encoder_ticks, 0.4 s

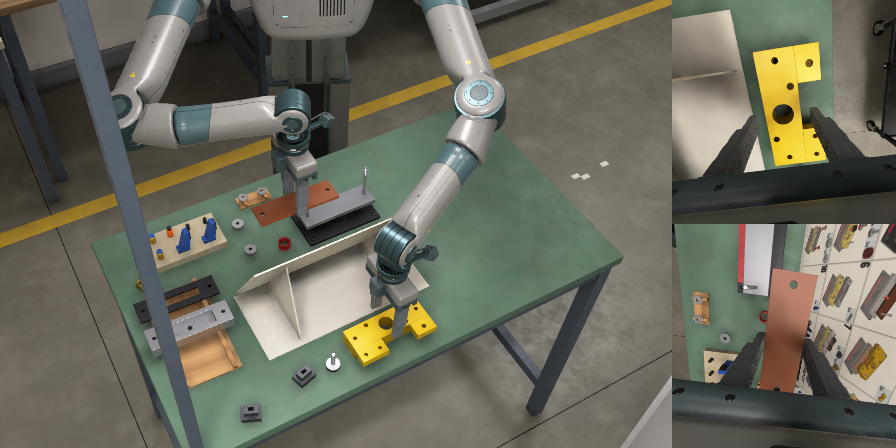R joints 70 27 -79 116 -106 100 -26, 507 -72 219, 1 0 -100, 93 38 0, 55. L joints 77 14 -106 57 89 -67 -20, 727 112 62, 0 0 -100, 91 41 0, 76. Torso joints 897. Base. Camera 1651 -117 1506, -64 8 -77, 10 100 2
2845,2350,1154,3367,844,3182,1752,55,2919,2205,847,2698,3058,1287,1817,76,897,0,0,2048

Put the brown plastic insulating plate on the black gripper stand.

2806,2224,1058,3442,781,3172,1957,45,2918,2205,847,2697,3057,1288,1817,76,898,0,0,2048
